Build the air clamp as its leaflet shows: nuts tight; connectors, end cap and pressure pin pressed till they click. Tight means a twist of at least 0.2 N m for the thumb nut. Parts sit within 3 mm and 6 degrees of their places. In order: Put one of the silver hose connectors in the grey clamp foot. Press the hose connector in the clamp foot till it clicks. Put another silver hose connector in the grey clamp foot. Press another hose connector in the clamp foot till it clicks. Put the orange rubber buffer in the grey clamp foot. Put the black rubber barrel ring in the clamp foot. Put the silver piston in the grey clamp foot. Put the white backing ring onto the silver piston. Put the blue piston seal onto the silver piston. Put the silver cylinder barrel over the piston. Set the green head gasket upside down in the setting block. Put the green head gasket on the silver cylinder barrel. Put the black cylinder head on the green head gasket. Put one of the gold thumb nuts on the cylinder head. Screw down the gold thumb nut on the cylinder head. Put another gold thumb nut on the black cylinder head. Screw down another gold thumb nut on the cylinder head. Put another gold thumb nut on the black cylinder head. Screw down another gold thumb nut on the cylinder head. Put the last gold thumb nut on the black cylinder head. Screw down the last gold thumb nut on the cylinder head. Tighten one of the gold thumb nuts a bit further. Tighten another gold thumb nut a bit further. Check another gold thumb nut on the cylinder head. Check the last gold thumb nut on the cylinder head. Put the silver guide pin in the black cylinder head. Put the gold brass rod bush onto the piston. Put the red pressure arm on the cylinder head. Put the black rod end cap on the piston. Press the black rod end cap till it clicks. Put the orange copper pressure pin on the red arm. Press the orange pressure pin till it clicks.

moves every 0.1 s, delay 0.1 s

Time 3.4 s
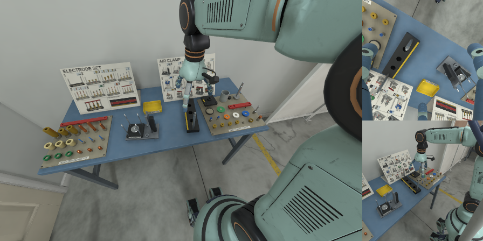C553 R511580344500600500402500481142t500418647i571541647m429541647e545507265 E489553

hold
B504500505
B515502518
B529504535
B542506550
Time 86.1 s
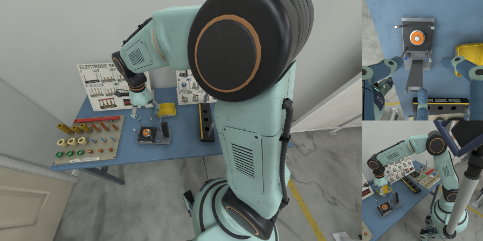C554 R459613342497600500550501587069t500457646i537521647m463521646e519516287 E476554

R544497515500494499500
R545497515500494498500
R546497515500494498500
R545498516500494498500
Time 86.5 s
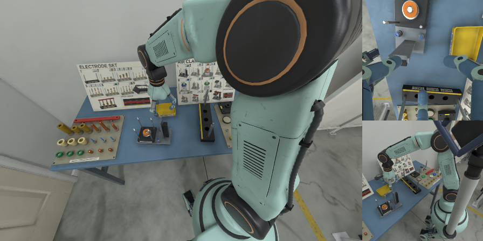C554 R478612349498600500542501591073t500455646i539522647m461523646e527513285 E476554

R545500516500494498500
R546501514500494499500
R547502511500493499500
R547503508500492499500
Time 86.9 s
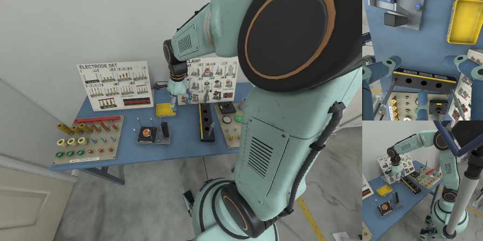C554 R498611355499600500533501594073t500455646i539522647m461523646e533512284 E476554

R547504505500492499500
R547504506500491499500
R547503507500491499500
R548503507500492499500
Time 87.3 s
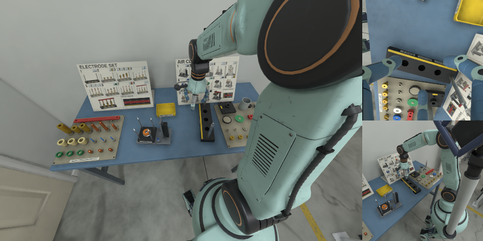C554 R519613358499600499521501598073t500455646i539522647m461523646e537511284 E476554

R550503505500492499500
R549505504500492499500
R547507504501492499500
R545513505501492499500
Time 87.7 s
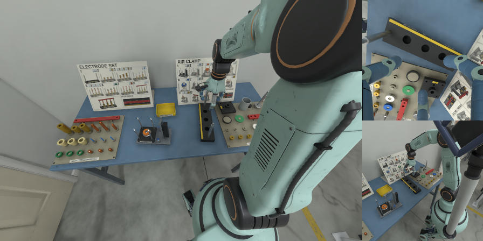C554 R540614361500600499508501600073t500455646i539522647m461523646e542511285 E476554

R542519505500493499500
R537525505500495499500
R533529504500496499500
R529529503500497499500
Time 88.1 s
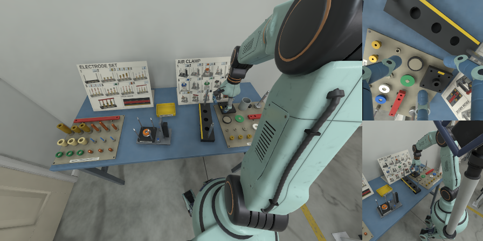C554 R561624363500600500497500600073t500455646i539522647m461523646e547514293 E476554

R526529503500497500500
R521528503500497500500
R517527503501497499500
R512525503
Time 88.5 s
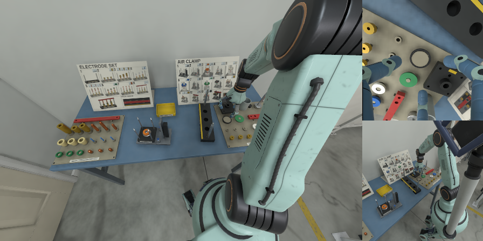C554 R570635365499600499493501600073t500455646i539522647m461523646e551518300 E476554

R507523502
R504520502
R502518501500500500500
R500516500
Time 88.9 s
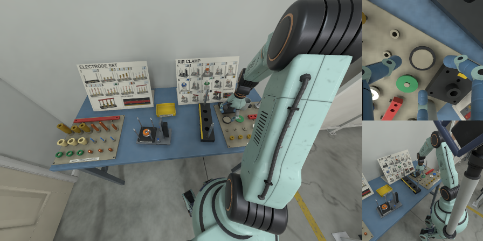C554 R574646366500600500492500600073t500455646i539522647m461523646e555523308 E476554

R499514499
R499510499
R500507500
hold
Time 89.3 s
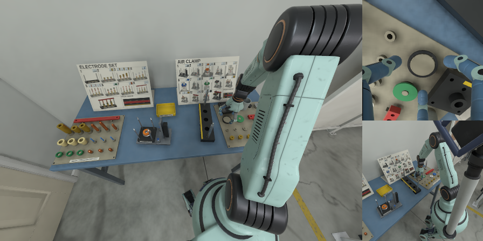C554 R574651366500600500492500600073t500455646i539522647m461523646e555525310 E476554

hold
hold
R500503500
R500505501
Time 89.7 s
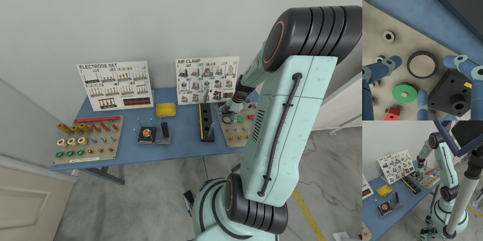C554 R574652366500600500491500600073t500455646i539522647m461523646e555525311 E476554

R499508501
R499511500
R500510499
R500508499
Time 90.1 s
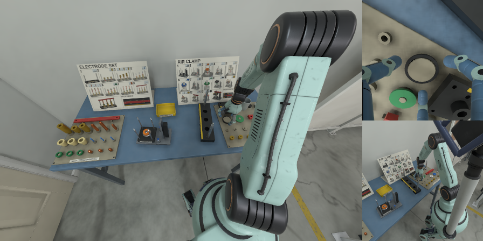C554 R574656366500600500491500600073t500455646i539522647m461523646e556527313 E476554

R500506499
R500505500
R501504500
R500503500
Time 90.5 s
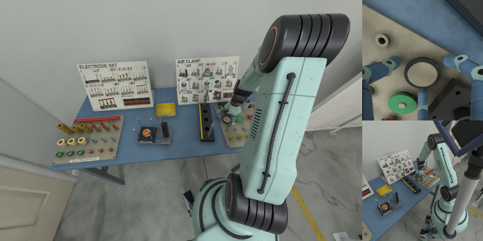C554 R574659366500600500491500600073t500455646i539522647m461523646e556528314 E476554

R500502500
hold
hold
R499499500t500505500i496498500m504497500
hold
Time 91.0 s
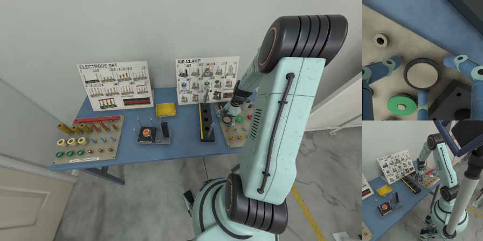C554 R574660366500600500491500600073t500455646i539522647m461523646e556529315 E476554

R499499500t500505500i496497500
Rt500505500i496497500m504498500
Rt500505500i495497500m504498500
Rt500505500i495498500m504498500
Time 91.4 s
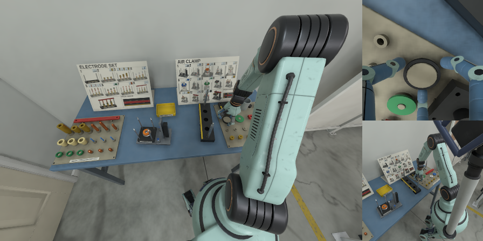C554 R574659366500600500491500600061t500462646i534519647m466520646e556528315 E476554

Rt500505500i495498500m504498500
Rt500499500i495497500m499500500
Rt500502499i497498499m502498499
Rt500506498i494496497m507495498
Rt500510498i490494497m512493497
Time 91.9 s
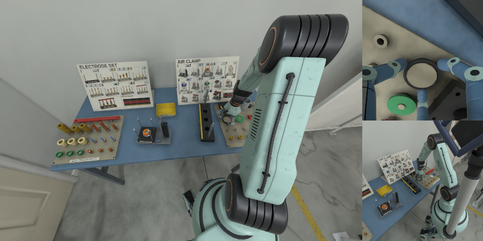C554 R574659366500600500491500600056t500464646i530517647m467519646e556528315 E476554

Rt500510498i490494497m512493497
hold
hold
R500499500
hold
